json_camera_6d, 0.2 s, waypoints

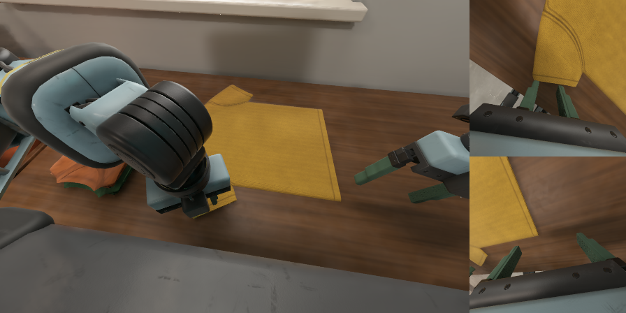R 303 61 305, -21 53 82, 95 31 4, 110. L -66 93 318, 0 55 84, 94 -28 18, 36. Base. Head 8 57. Camera 1115, 0 -55 -84
{"right": {"position": [0.303, 0.061, 0.305], "rotation": [0.232, -0.792, 0.564, 0.951, 0.308, 0.041], "gripper": 0.110}, "left": {"position": [-0.066, 0.093, 0.318], "rotation": [-0.336, -0.788, 0.516, 0.942, -0.281, 0.183], "gripper": 0.036}, "base": [0.000, 0.000, 0.000], "head": [0.138, 0.993]}

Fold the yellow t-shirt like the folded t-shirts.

{"right": {"position": [0.254, 0.051, 0.309], "rotation": [0.199, -0.815, 0.545, 0.968, 0.252, 0.022], "gripper": 0.110}, "left": {"position": [-0.066, 0.093, 0.318], "rotation": [-0.334, -0.789, 0.516, 0.943, -0.280, 0.183], "gripper": 0.036}, "base": [0.000, 0.000, 0.000], "head": [0.135, 0.993]}
